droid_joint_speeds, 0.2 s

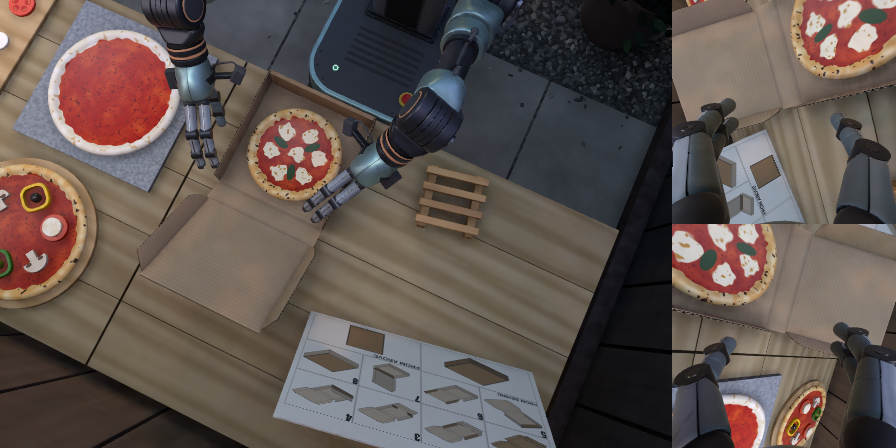R joints 20 -6 96 15 -83 -23, 629 -118 128, 52 36 -77, 72 31 63, 108, tips 0 -64 147, 12 62 148, -12 62 147. L joints 20 -6 95 16 -83 -23, 630 120 127, 52 -37 -77, -71 31 -63, 106, tips 0 62 148, 12 -61 148, -12 -60 148. Torso joints 739. Base. Camera 811 208 1086, -14 -7 -99, -43 90 0

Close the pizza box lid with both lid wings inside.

[-0.06, 0.03, 0.02, 0.10, 0.41, -0.41, 0.09, 0.000, -0.012, -0.007, 0.000, 0.014, -0.006, 0.000, 0.016, -0.005, -0.06, 0.00, 0.05, 0.03, 0.39, -0.37, 0.10, 0.000, 0.000, 0.000, 0.000, 0.000, 0.000, 0.000, -0.006, 0.000, 0.000, 0.000, 0.000, 0.00]
